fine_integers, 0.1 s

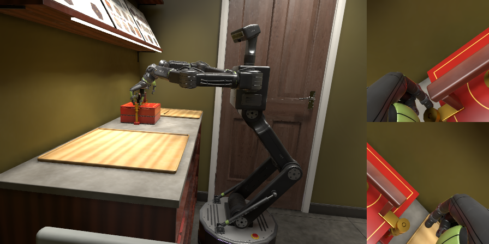R 667 -217 1032, 0 0 -100, 98 19 0, 22, tips 15 21 124, 16 73 125, 6 43 74, -10 40 66, -21 39 59. L 675 60 993, 0 0 -100, -100 -4 0, 10, tips 12 -30 125, 17 -65 126, 7 -44 70, -9 -39 63, -21 -39 56. Base. Camera 289 1425 1196, 7 -97 -22, -100 -8 4
66656,-21738,103245,-20025,-24181,10,2241,1527,2092,12407,1556,7325,12518,635,4342,7441,-1031,4024,6581,-2147,3927,5928,67453,5958,99339,-22593,21798,-18,966,1250,-2960,12462,1737,-6483,12561,672,-4369,7015,-941,-3948,6340,-2147,-3943,5639,0,0,0

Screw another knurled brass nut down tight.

66675,-21708,103229,-20026,-24184,21,2249,1542,2073,12418,1555,7319,12515,635,4347,7456,-1035,4051,6505,-2108,3908,5929,67480,5991,99307,-22590,21799,-13,0,850,-4260,12262,2237,-5283,12261,664,-4382,6955,-944,-3951,6308,-2126,-3992,5597,-1,2,-5
